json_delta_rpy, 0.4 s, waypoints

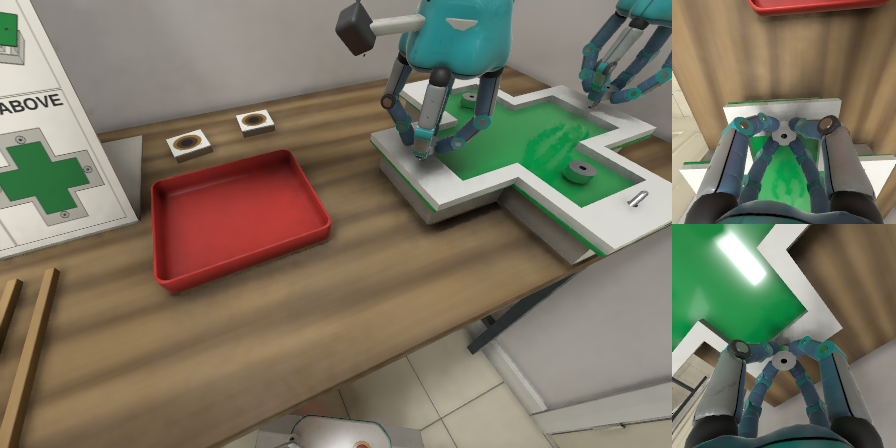R 554 -308 80, 1 1 -100, 53 -85 0, 20, tips 0 -17 122, 17 0 122, 0 16 122, -16 0 122. L 419 -63 77, 1 0 -100, 33 94 0, 19, tips 0 16 122, 16 0 122, 0 -16 122, -16 0 122. Base. Head 5 49. Camera 154 7 242, 65 6 -76, 9 -100 0

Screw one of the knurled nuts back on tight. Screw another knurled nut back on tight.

{"right": {"position": {"x": -0.2, "y": 0.8, "z": -4.1}, "rotation": {"roll": 0.0, "pitch": 0.0, "yaw": -0.3}, "grip": 0.04, "thumb": {"thumb_x": 0.0, "thumb_y": 11.2, "thumb_z": -6.1}, "index": {"index_x": -18.0, "index_y": 1.0, "index_z": -10.0}, "middle": {"middle_x": 1.0, "middle_y": -18.0, "middle_z": -10.0}, "ring": {"ring_x": 17.1, "ring_y": 1.0, "ring_z": -9.1}}, "left": {"position": {"x": 0.0, "y": 0.0, "z": -0.7}, "grip": 0.03, "thumb": {"thumb_x": 0.0, "thumb_y": -10.7, "thumb_z": -5.5}, "index": {"index_x": -15.9, "index_y": 1.0, "index_z": -9.0}, "middle": {"middle_x": 0.0, "middle_y": 15.9, "middle_z": -8.5}, "ring": {"ring_x": 15.9, "ring_y": 1.0, "ring_z": -8.0}}}
